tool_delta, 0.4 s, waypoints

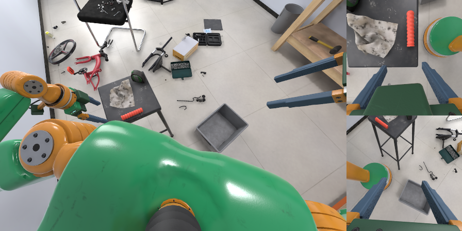R 267 252 166, -44 87 23, 49 2 87, 80. L -301 440 187, 12 98 13, 50 5 -87, 80. Head 19 69. Camera 1195, 0 93 36, 100 0 0

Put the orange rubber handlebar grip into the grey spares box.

R500500500500500500500 L538525524492519505500
